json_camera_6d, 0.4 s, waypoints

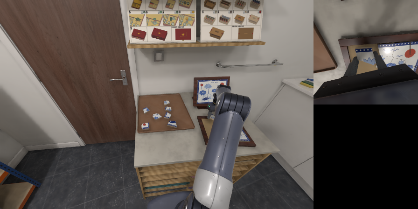R 410 89 850, 0 78 63, 99 -11 13, 47. Base. Camera 1492, 0 -77 -63
{"arm": {"position": [0.410, 0.089, 0.850], "rotation": [-0.168, -0.620, 0.767, 0.986, -0.107, 0.129], "gripper": 0.047}, "base": [0.000, 0.000, 0.000]}

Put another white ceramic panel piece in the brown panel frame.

{"arm": {"position": [0.429, 0.100, 0.856], "rotation": [-0.169, -0.620, 0.766, 0.986, -0.109, 0.128], "gripper": 0.037}, "base": [0.000, 0.000, 0.000]}
